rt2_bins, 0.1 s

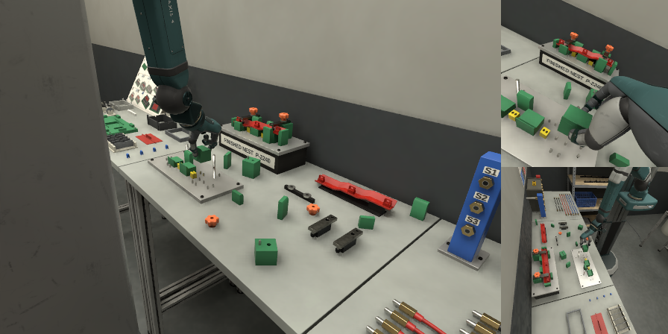R 311 -492 107, 35 -5 -94, 0 -100 5, 18, tips 15 24 124, 15 68 125, 7 45 63. Base. Camera -413 -42 445, 69 -60 -42, -65 -76 3

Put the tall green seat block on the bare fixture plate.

0 130 129 119 128 127 128 248 128 128 128 128 128 128 128 128 128 128 128 128
